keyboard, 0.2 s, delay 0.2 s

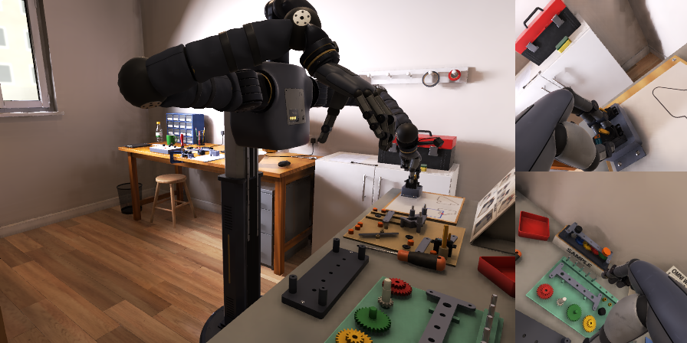R 172 73 575, 0 100 0, 81 0 -58, 96, tips 15 -12 123, 21 106 124, 4 106 125, -13 107 122, -28 104 102. L 611 313 1222, 1 100 3, -61 4 -79, 14, tips 15 -30 124, 24 -59 125, 7 -59 126, -10 -43 56, -22 -42 51. Base. Camera 388, 0 22 97, 100 0 0

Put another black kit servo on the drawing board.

L> a1 f5 x14
